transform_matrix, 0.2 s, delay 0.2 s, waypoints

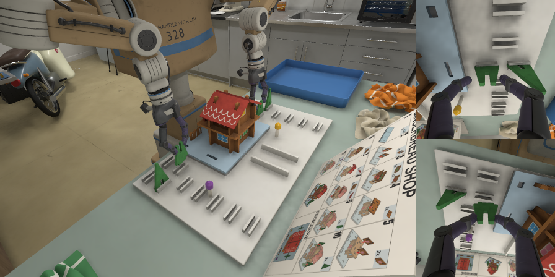R 329 -330 114, 18 3 -98, -15 99 0, 29, tips 0 -23 145, 0 23 146. L 379 81 77, 17 1 -99, 0 100 0, 52, tips 0 34 146, 0 -34 146. Base. Camera 736 -660 528, -52 60 -61, 78 62 -7
right matrix: -0.973 -0.152 0.175 0.329 -0.149 0.988 0.030 -0.330 -0.178 0.003 -0.984 0.114; gripper: 0.029; thumb: 0.000 -0.023 0.145; index: 0.000 0.023 0.146
left matrix: -0.985 -0.002 0.172 0.379 -0.001 1.000 0.005 0.081 -0.172 0.005 -0.985 0.077; gripper: 0.052; thumb: 0.000 0.034 0.146; index: 0.000 -0.034 0.146
base: 0.000 0.000 0.000

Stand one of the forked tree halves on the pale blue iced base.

right matrix: -0.897 -0.412 0.159 0.339 -0.405 0.911 0.077 -0.319 -0.176 0.005 -0.984 0.114; gripper: 0.015; thumb: 0.000 0.000 0.136; index: 0.000 -0.011 0.130
left matrix: -0.985 -0.002 0.171 0.380 -0.001 1.000 0.005 0.080 -0.171 0.005 -0.985 0.076; index: 0.000 -0.034 0.147
